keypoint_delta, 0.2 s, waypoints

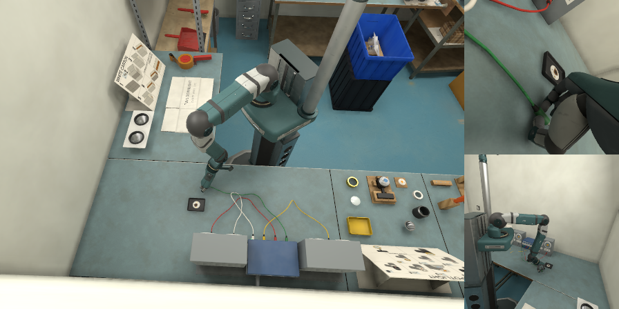R -142 1270 479, -25 96 12, -45 0 -90, 2, tips 18 34 106, 18 58 107, 7 43 69. Base. Camera 1267, 1 88 47, 100 -1 0

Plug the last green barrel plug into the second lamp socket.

R516506500462489496471489502t500501499i500498499m500501499 B500500500
